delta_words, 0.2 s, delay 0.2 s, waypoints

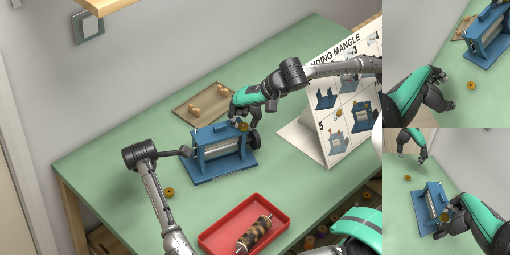R 142 1015 1043, 0 100 0, -91 0 41, 11, tips 12 28 125, 19 64 125, 6 45 69, -10 42 61, -21 41 55. L -104 1065 909, 0 100 0, 14 0 -99, 56, tips 15 -11 124, 21 -82 126, 4 -82 125, -13 -83 121, -28 -85 109. Base. Camera 1967, 0 70 71, 100 -1 0

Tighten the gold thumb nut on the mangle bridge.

R up 1 cw 1 open 5t506496500i496505500m500500501r500499501l500500499 L right 1 down 1 close 1t500500500i500500500m500500500r500500500l500500500 B500500500
